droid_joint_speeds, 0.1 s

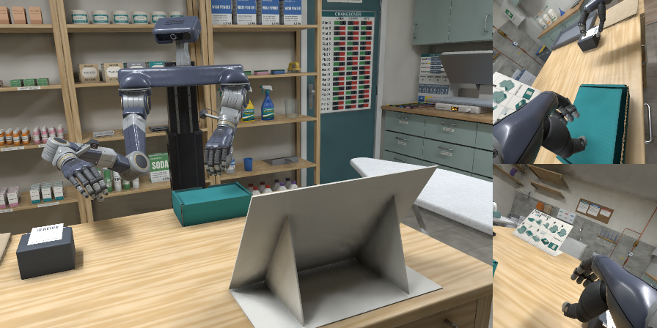R joints 13 49 38 69 38 -89 -53, 634 -344 998, 39 43 -82, 83 22 51, 43, tips 15 17 125, 21 74 125, 4 75 126, -12 75 121, -27 78 109. L joints -32 49 21 91 0 -105 -28, 532 11 1007, -1 1 -100, -75 66 2, 35, tips 15 -20 124, 21 -70 126, 4 -70 125, -13 -69 122, -27 -70 109. Torso joints 578. Base. Camera 1783 -248 1347, -93 27 -25, 29 96 -3

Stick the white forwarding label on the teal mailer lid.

[0.09, -0.17, 0.25, 0.07, 0.35, 0.39, -0.52, 0.60, 0.000, -0.017, 0.010, 0.000, 0.018, 0.010, 0.000, -0.006, 0.010, 0.000, 0.000, 0.000, 0.000, 0.000, 0.000, 0.27, 0.25, 0.24, -0.37, 0.32, -0.19, -0.91, 0.73, 0.000, -0.011, 0.000, 0.000, 0.017, 0.000, 0.000, 0.015, 0.000, 0.000, 0.016, 0.000, 0.000, 0.012, 0.000, -0.001, 0.000, 0.000, 0.00]
